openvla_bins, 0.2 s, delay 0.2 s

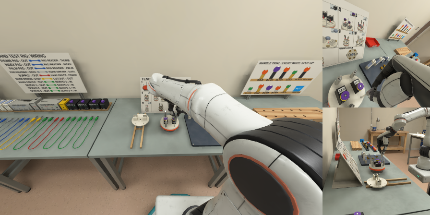R 97 46 704, 2 78 63, 86 -34 39, 2, tips 23 49 177, 23 81 179, 9 65 89, -14 61 79, -31 59 72. Base. Camera 620, 0 -78 -62

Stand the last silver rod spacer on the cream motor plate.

128 131 131 128 128 128 0 128 128 128 128 128 128 128 128 128 128 128 128 128 128 128 128 128 128
